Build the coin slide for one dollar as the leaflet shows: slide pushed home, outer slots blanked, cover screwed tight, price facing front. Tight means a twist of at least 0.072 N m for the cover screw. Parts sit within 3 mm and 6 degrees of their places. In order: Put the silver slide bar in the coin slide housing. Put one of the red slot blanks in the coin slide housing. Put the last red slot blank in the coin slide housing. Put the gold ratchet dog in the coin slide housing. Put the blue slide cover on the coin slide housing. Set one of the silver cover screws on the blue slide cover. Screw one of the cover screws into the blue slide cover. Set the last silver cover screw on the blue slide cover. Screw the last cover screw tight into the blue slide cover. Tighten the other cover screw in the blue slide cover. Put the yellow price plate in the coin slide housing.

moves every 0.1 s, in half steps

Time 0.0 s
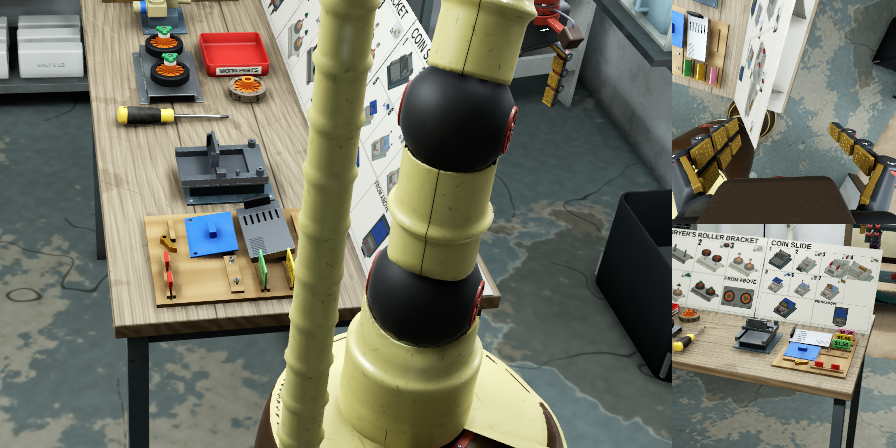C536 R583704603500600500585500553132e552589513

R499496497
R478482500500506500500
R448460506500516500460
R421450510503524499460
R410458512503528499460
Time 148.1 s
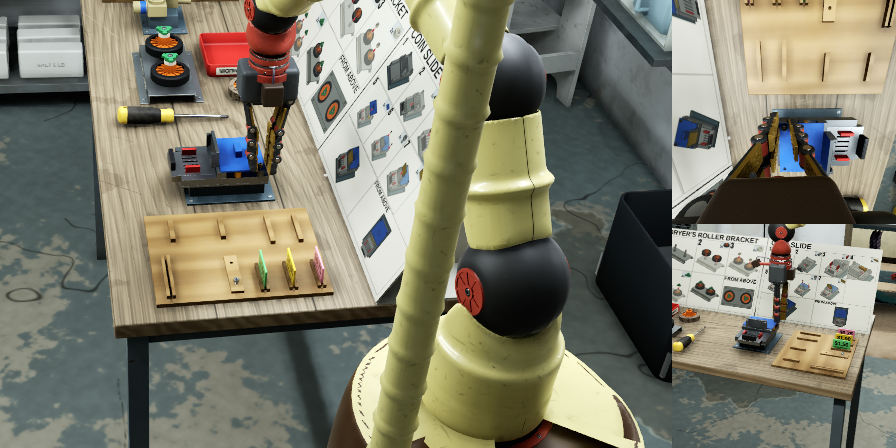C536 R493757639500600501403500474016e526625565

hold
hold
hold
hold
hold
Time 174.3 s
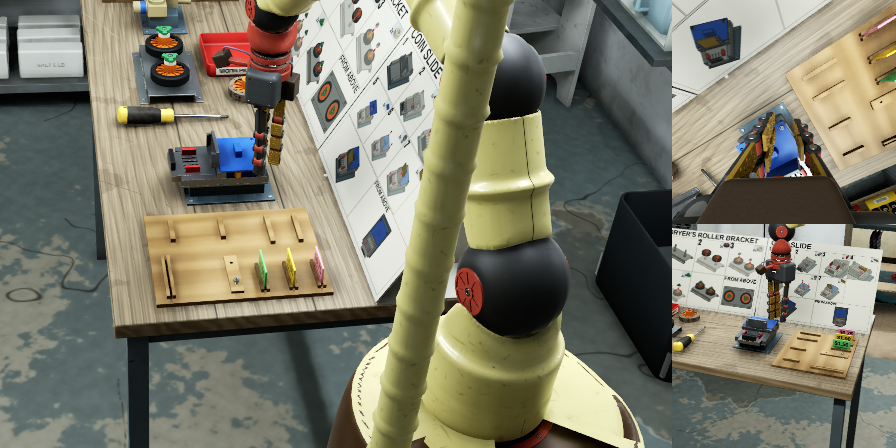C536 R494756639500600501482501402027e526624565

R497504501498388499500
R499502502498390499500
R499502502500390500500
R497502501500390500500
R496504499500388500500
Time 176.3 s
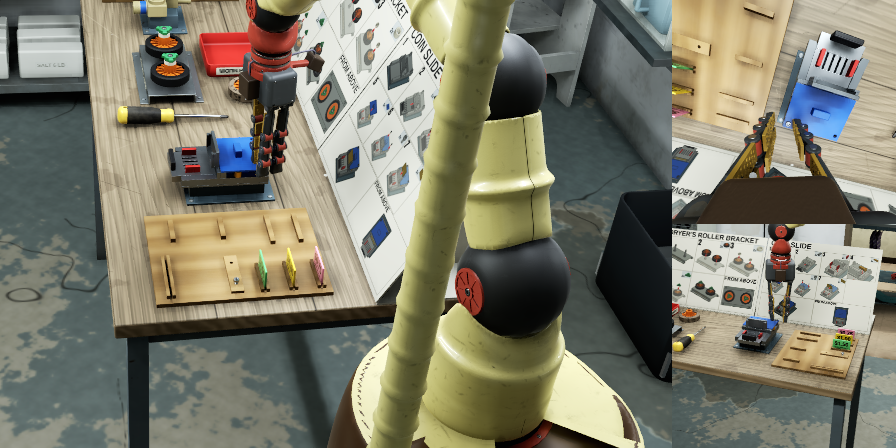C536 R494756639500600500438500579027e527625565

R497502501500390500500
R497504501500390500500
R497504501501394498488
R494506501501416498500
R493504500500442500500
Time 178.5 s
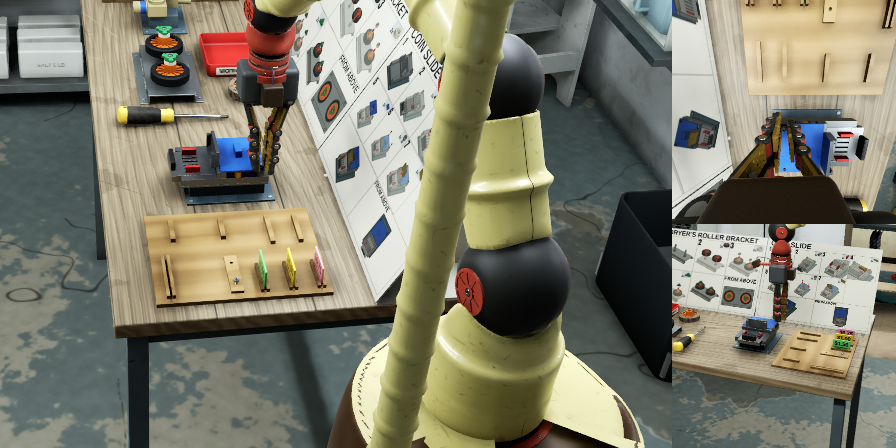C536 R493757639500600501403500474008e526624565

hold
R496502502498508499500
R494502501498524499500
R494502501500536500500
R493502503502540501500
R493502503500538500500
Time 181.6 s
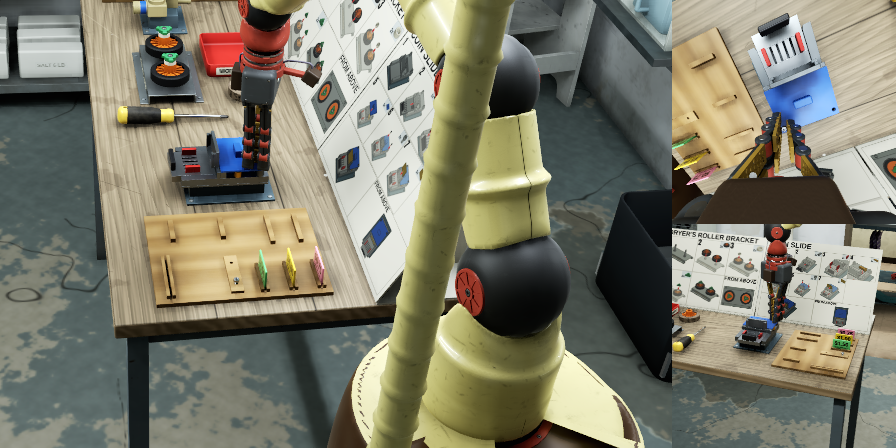C536 R491757641501600499515501599008e525626566

R497502505502538501500
R497502505500540500500
R497502505500540500500
R498502503500538500500
R498502503500538500500
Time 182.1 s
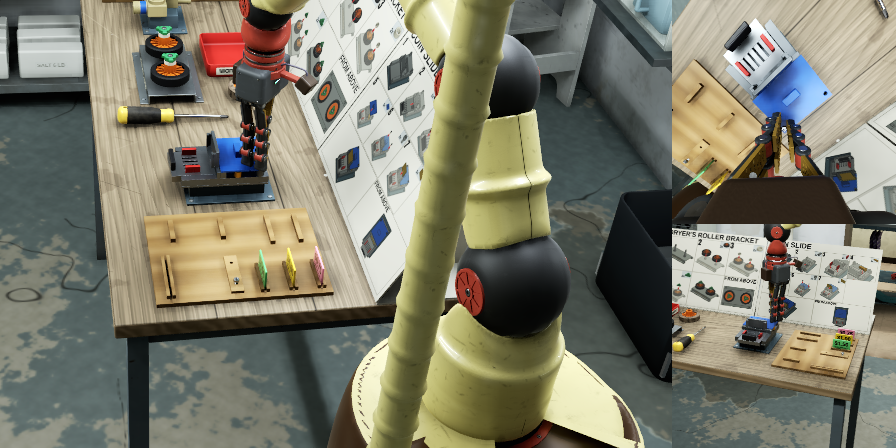C536 R491757642500600499548501588008e525627567

R498502503501540498500
R498502503501540498500
R498502503500538500500
R498502503500538500500
R498502503500538500500
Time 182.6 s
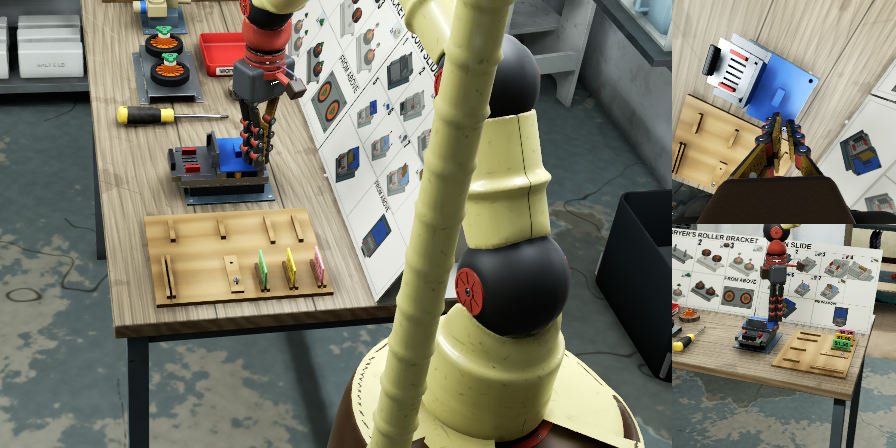C536 R492757642500600499575500566008e525627567

R499502502500540500500
R501502503500540500500
R499502502500530500500
R499502502500514500500
R497502501501504498500
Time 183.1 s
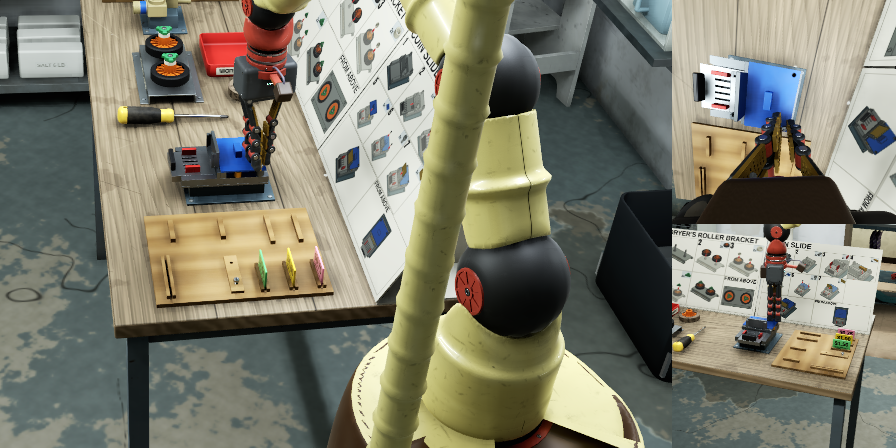C536 R492757643500600499590501543008e525627567

hold
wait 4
R499500502
hold
hold
R499500502500516500500
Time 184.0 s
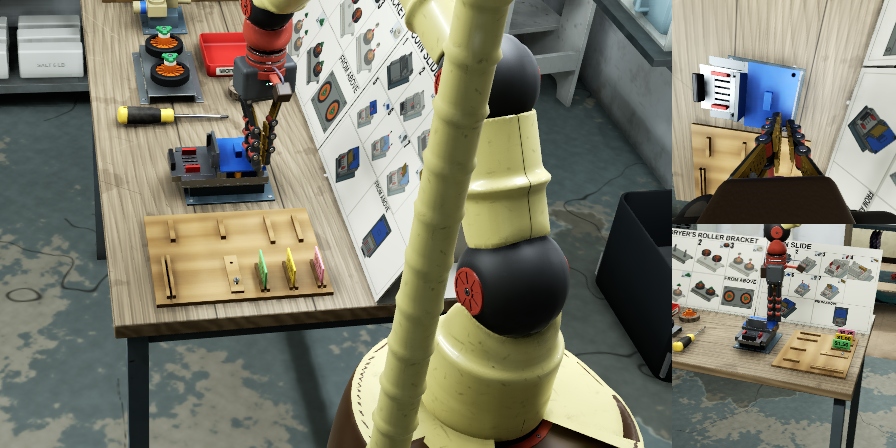C536 R492757643500600500591500542008e525626567

R499500502500532500500
R501500503500540500500
R501500503500540500500
R502500501500540500500
R502502501498540499500
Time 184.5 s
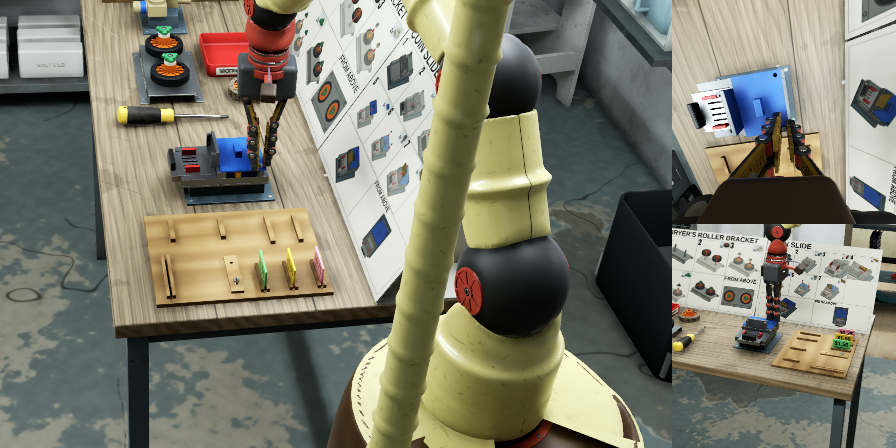C536 R493757643499600500600501508008e526626567

R502500501499540497500
R502500501499540497500
R502502501501540498500
R502502501500540500500
R502502501500540500500
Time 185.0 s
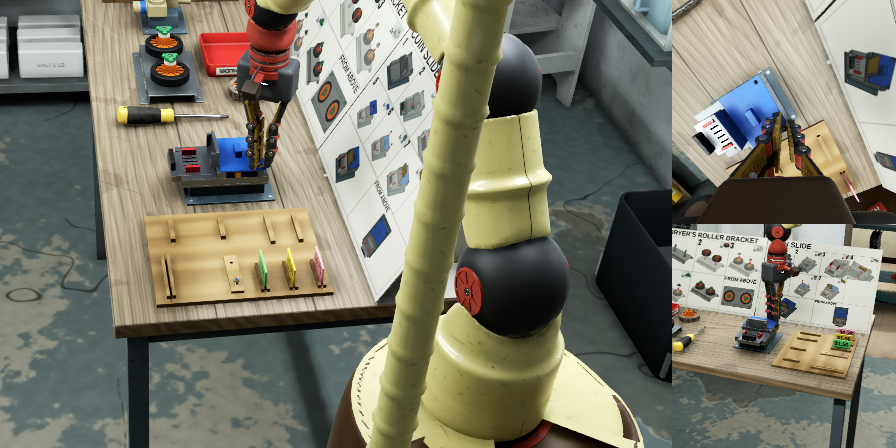C536 R493757643499600500596501472008e526626567

R502502501498540499500
R502502501499540497500
R502502501501540498500
R503502499501540498500
R503502499500540500500
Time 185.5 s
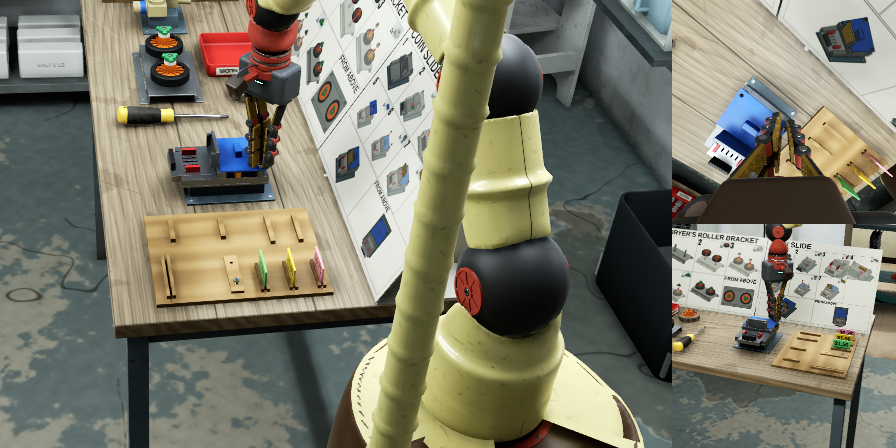C536 R494757642499600500580501440008e526626566

R503502499498540499500
R501502498499540497500
R501502498499540497500
R501502498501540498500
R501502498500540500500
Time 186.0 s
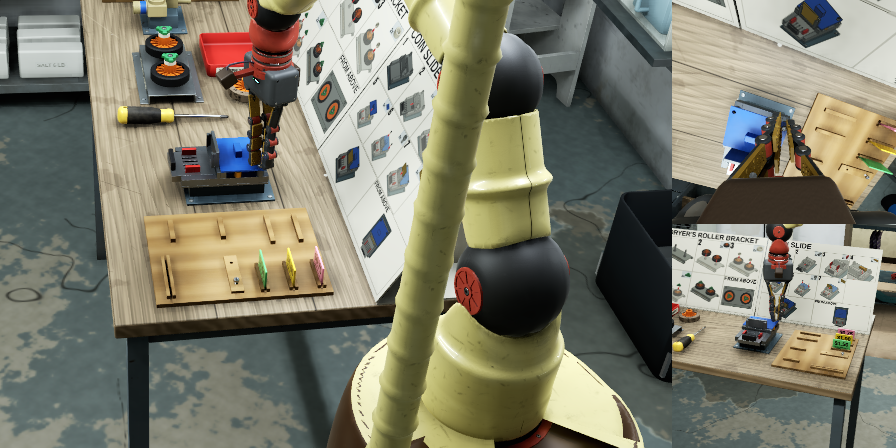C536 R495757642499600501553501415008e527626566

R501502498500540500500
R500502500499540497500
R500502500499540497500
R498502499499540497500
R498502499500540500500
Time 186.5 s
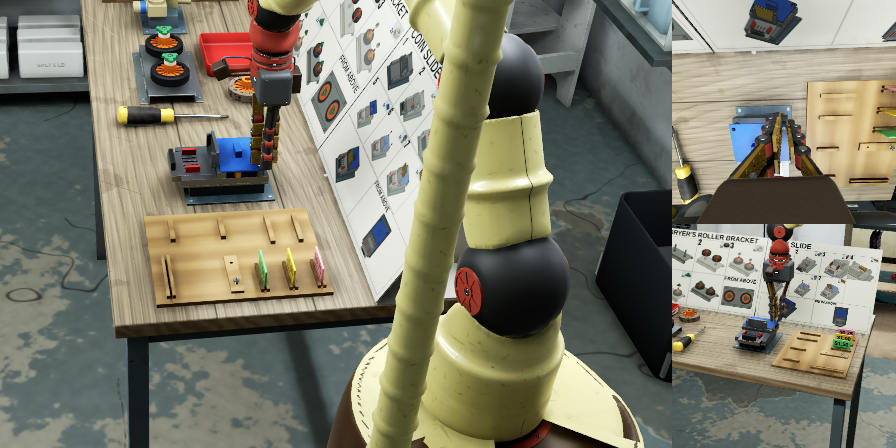C536 R495757641500600500520500402008e527625566

R499502497500540500500
R499502497500540500500
R498500499499540497500
R498500499499540497500
R498500499498540499500
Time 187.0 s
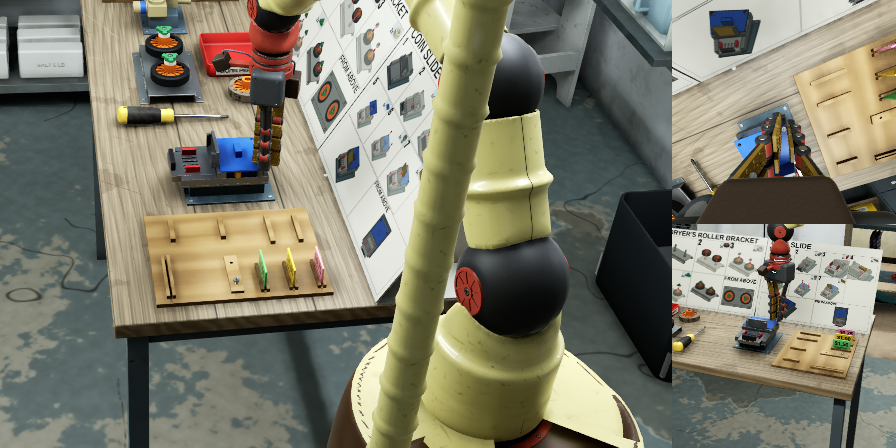C536 R495757640500600500485500401007e527625566

R498500499500540500500
R497500498501540498500
R497502498501540498500
R497506498498540499500
R496508499498530499500
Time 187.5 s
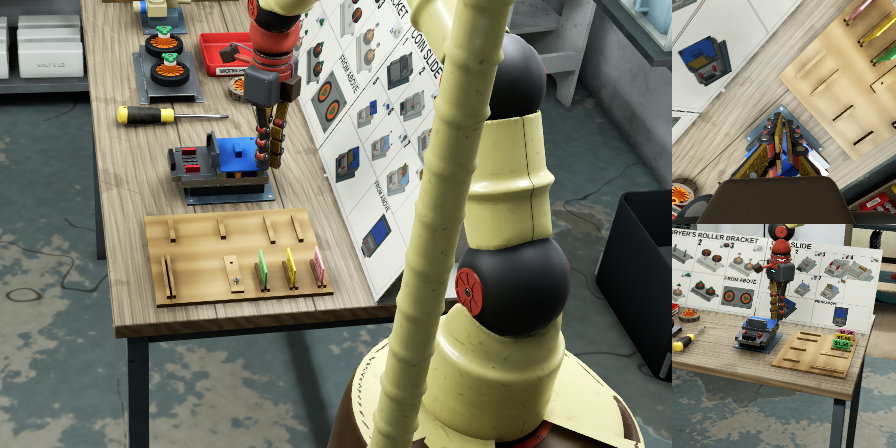C536 R495756640500600500451500413003e527625565

R496504502500514500500
hold
R497504501500500500500
hold
R497502501500500500524
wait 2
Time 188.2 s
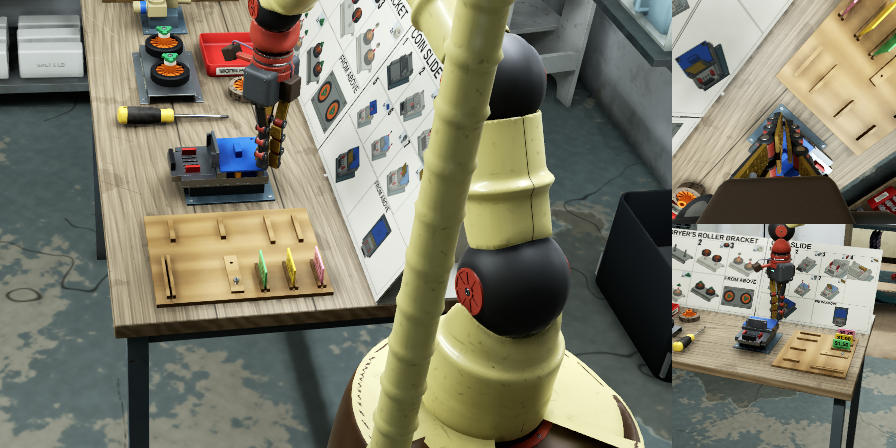C536 R495756640500600501448500415004e527625565

hold
hold
hold
hold
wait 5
R496506499
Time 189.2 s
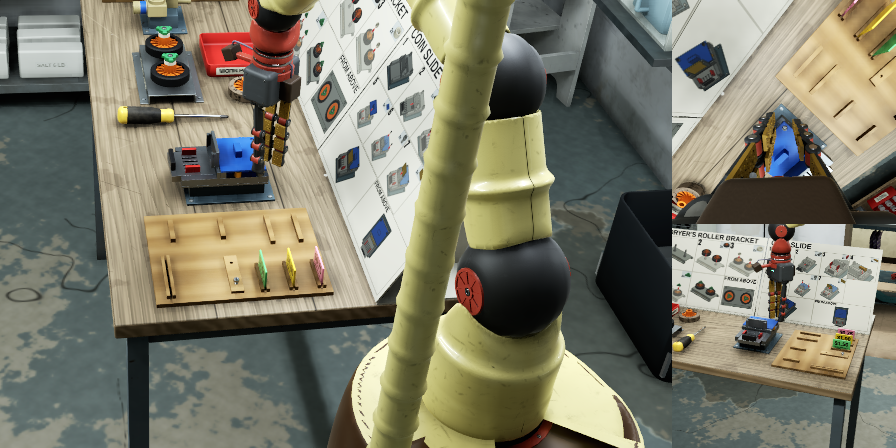C536 R495756640500600501448500414027e527625565

hold
hold
hold
R496504502500456500500
R496504502500412500500
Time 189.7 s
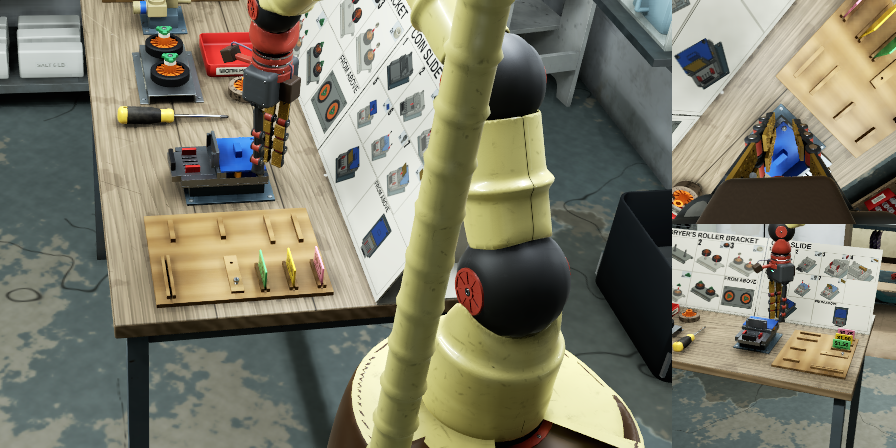C536 R495756640500600501457500410027e527625565

R496504502500392500500
R497502501501392498500
R497502501501390498500
R496502499498390499500
R497504501498390499500
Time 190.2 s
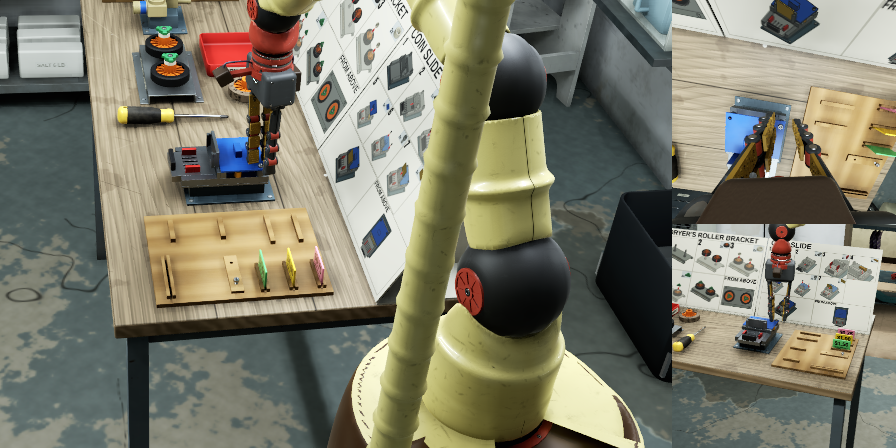C536 R495756640500600501551501414027e527625565

R496504502500390500500
R497504501500390500500
R497504501500392500500
R497504501498390499500
R498504503499390497500
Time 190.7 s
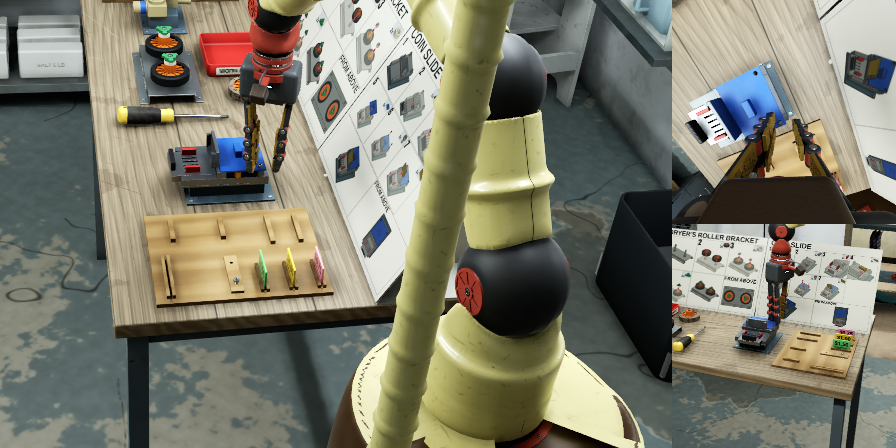C536 R495756640499600500600501495027e527625565

R496504502501390498500
R497504501500390500500
R497502501500390500500
R497502501500398500500
R496504499500434500500
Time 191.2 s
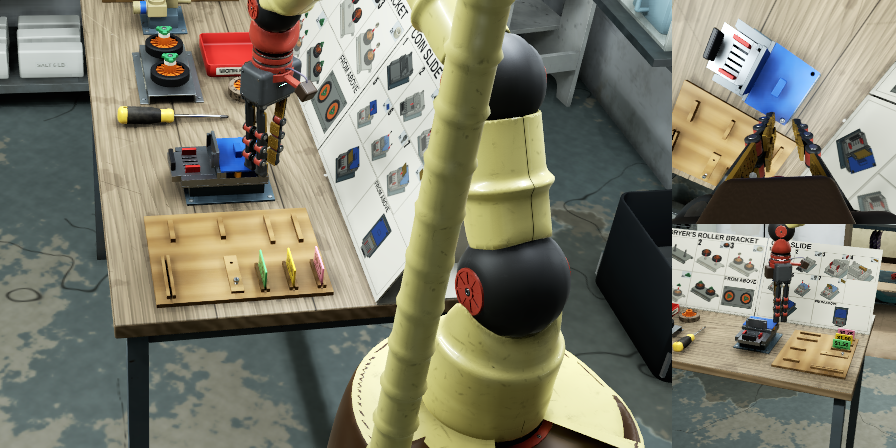C536 R494756640500600500561500579027e527625565

hold
hold
hold
R496504502498500499488
hold
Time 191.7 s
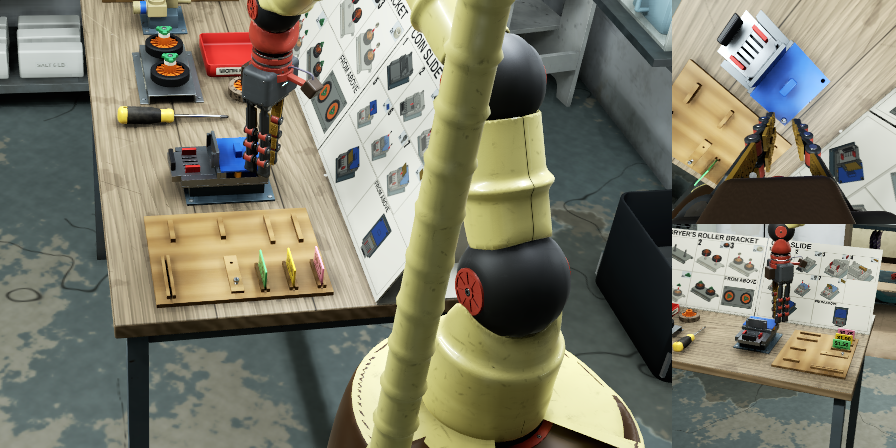C536 R494756640500600499552501586027e527625565

hold
hold
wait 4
R497504501
hold
R497506501
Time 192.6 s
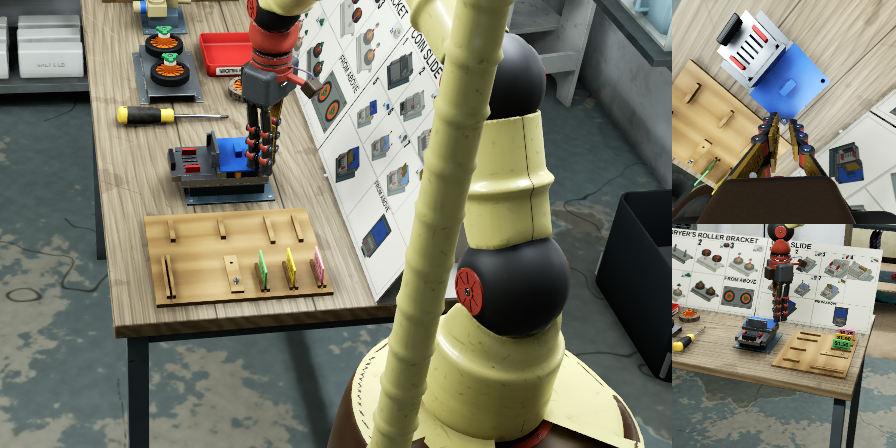C536 R494757640500600499552501586015e527625565

hold
R497506501
R497506501
R497506501500500500491
hold
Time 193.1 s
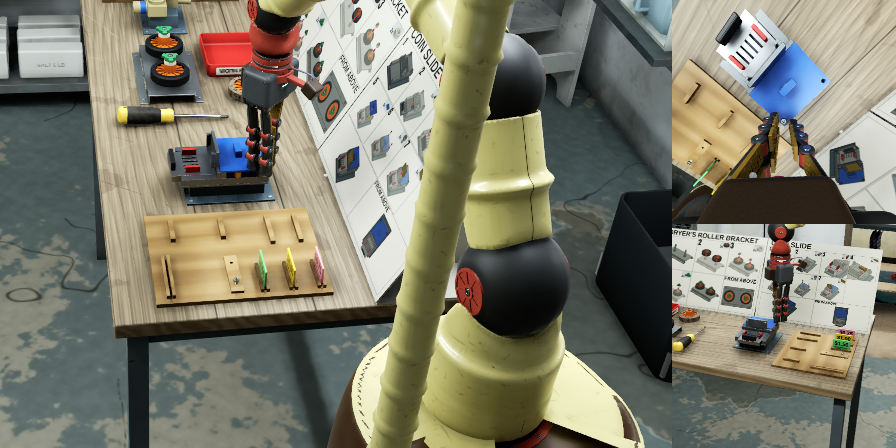C536 R494757640500600499552501586015e527625565

hold
hold
hold
hold
hold
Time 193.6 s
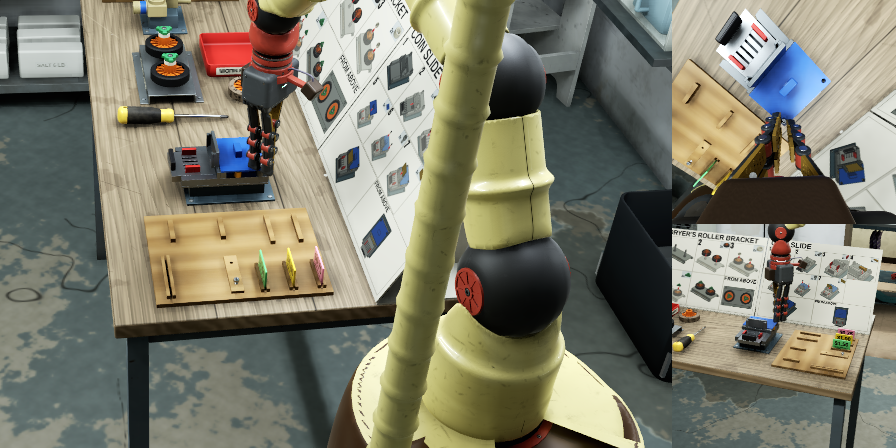C536 R494757640500600499552501586008e527625565

hold
hold
hold
R497504501501516498500
R496504499501532498500
R496504499500538500500
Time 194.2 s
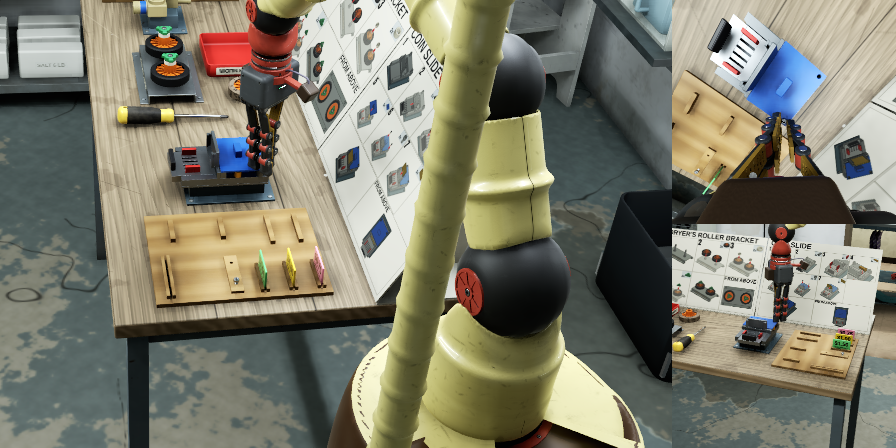C536 R494757640500600500563500577007e526625565

R496504499500538500500
R496504499500540500500
R496504499500540500500
R496504499500538500500
R496504499500538500500
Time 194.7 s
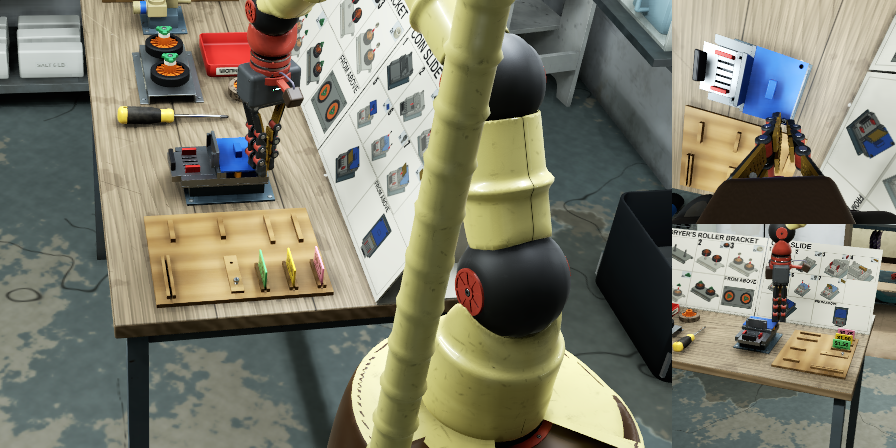C536 R494757639500600500586500551007e526625565

R496504499500538500500
R496504499500536500500
R497504501500524500500
hold
hold
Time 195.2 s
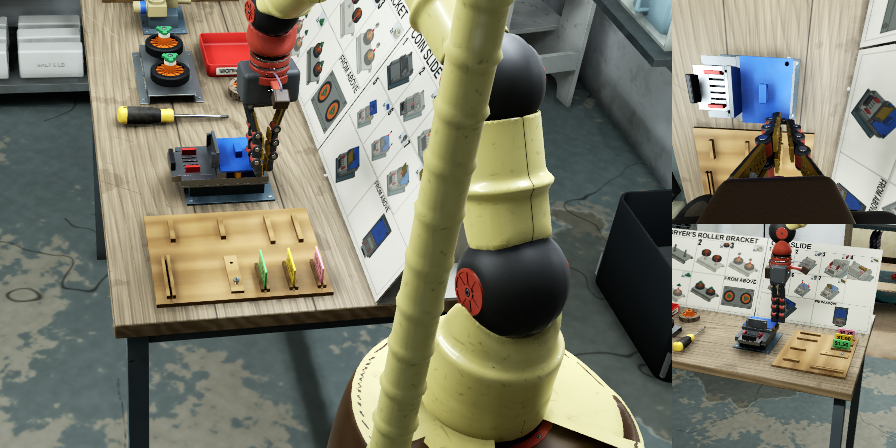C536 R493757639499600500595500532007e526625565

R497504501498514499500
R496504499498530499500
R496504499500538500500
R494506501500538500500
R496506502500538500500
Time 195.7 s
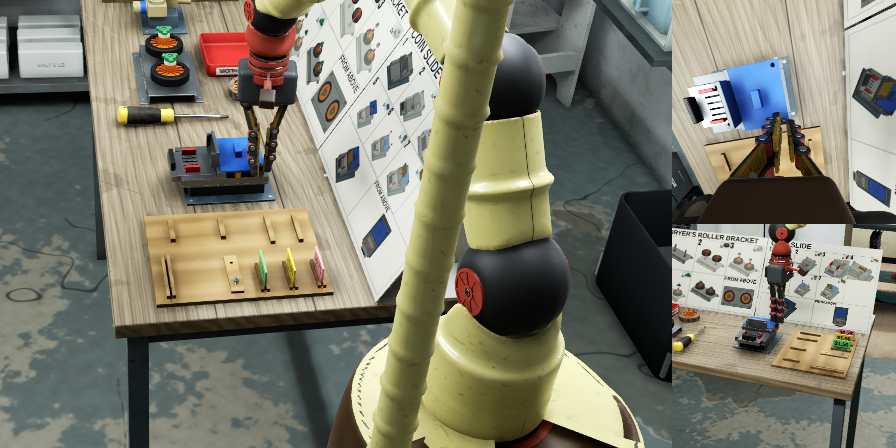C536 R493757639499600500600501505007e526625565

R496506502498538499500
R496506502499538497500
R496506502501538498500
R496506502500538500500
R496506502500538500500
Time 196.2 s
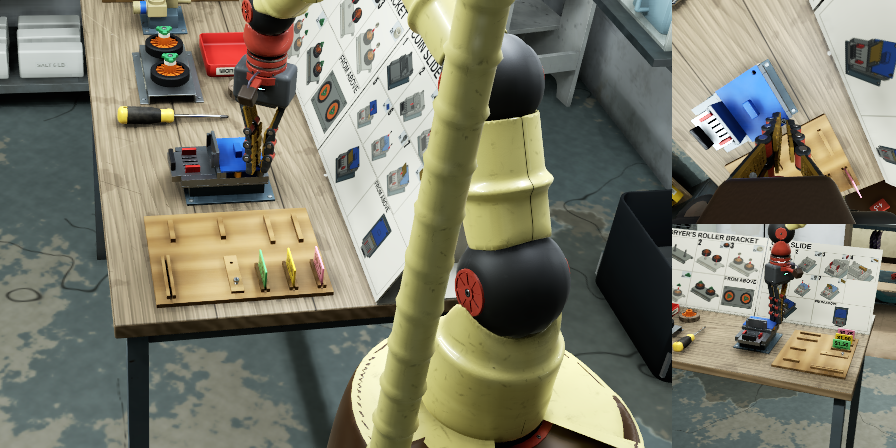C536 R492757639499600500596501471007e526625565

R496506502500538500500
R496506502500538500500
R496506502500538500500
R496506502499538497500
R496506502499538497500
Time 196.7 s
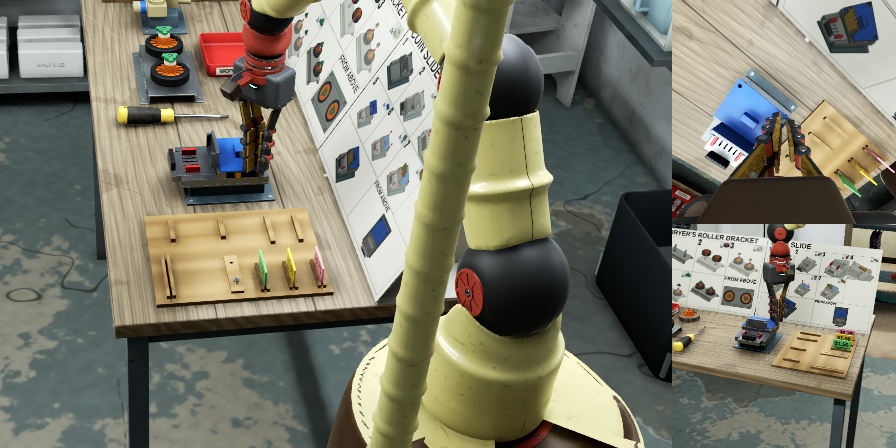C536 R492757639500600500580500440007e525626565

R496506502500538500500
R496506502500538500500
R496506502500538500500
R496506502500538500500
R496506502500538500500
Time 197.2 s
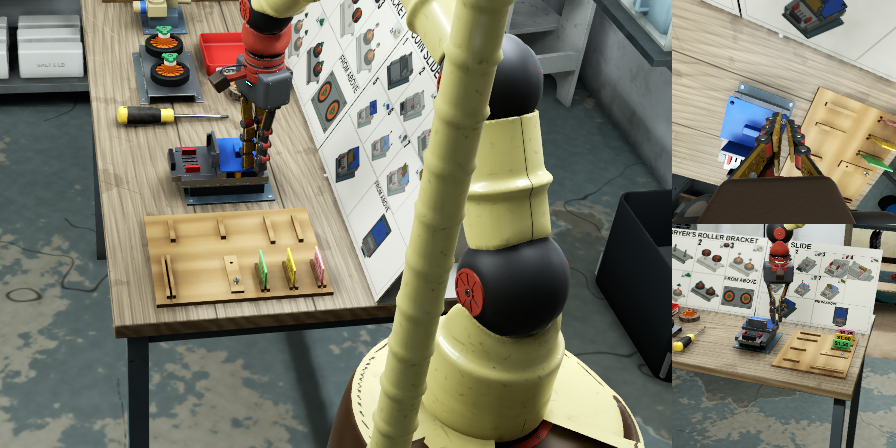C536 R492757640499600500555501417007e525626565

R496506502501538498500
R496506502501538498500
R496506502500538500500
R496506502498538499500
R496506502498538499500
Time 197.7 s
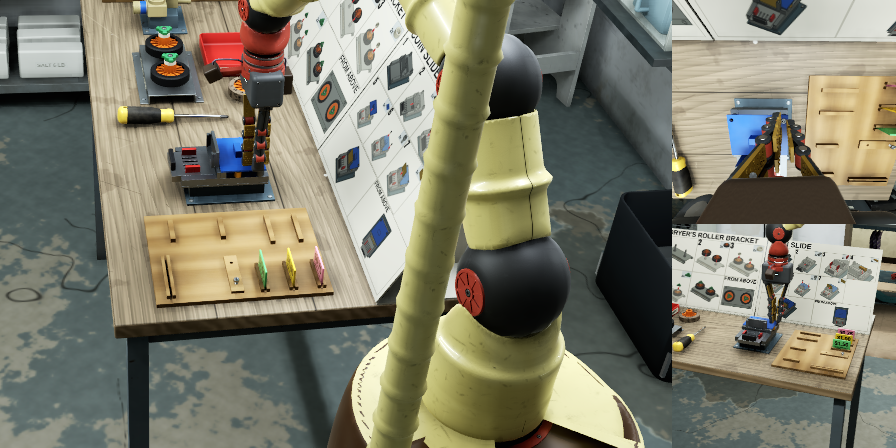C536 R491757640500600500524500403007e525626566

R496506502500538500500
R496506502500538500500
R496506502500538500500
R496506502500538500500
R496506502500538500500
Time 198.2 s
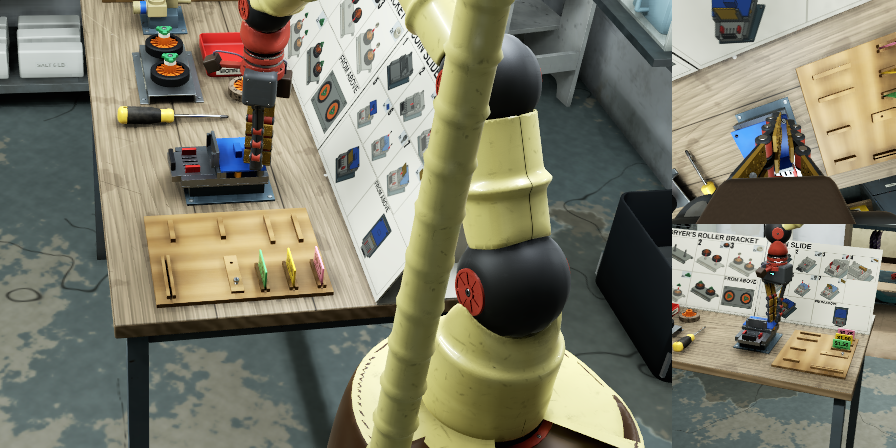C536 R491757641500600501490501401007e525627566

R496506502500538500500
R498506503500538500500
R498506503500538500500
R498506503500538500500
R498506503500538500500
